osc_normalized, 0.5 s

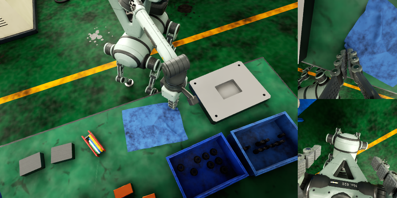R 332 28 1087, 0 0 -100, 0 -100 0, 116. L 608 507 899, 0 0 -100, 99 -16 0, 2. Camera 897 611 1544, -37 -28 -89, -44 89 -9

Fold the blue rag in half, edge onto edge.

[0.000, 0.000, 0.000, 0.000, 0.000, 0.000, -1.00, 0.324, -0.019, 0.315, 0.071, -0.134, -0.173, 0.90]
